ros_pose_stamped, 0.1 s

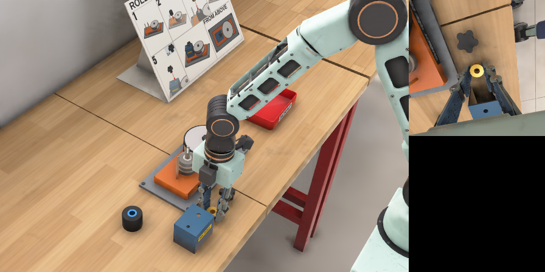R 434 129 883, 0 0 -100, -100 0 0, 28. Base. Camera 27 882 1890, 38 -64 -67, -83 -56 7
pose: {position: {x: 0.4337, y: 0.1289, z: 0.8832}, orientation: {x: 0.708, y: -0.706, z: -0.002, w: 0.002}}
gripper: {position: 0.0280}
base: {forward: 0.0000, left: 0.0000, turn_left: 0.000}

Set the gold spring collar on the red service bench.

pose: {position: {x: 0.4336, y: 0.1289, z: 0.8831}, orientation: {x: 0.708, y: -0.706, z: -0.002, w: 0.001}}
gripper: {position: 0.0430}
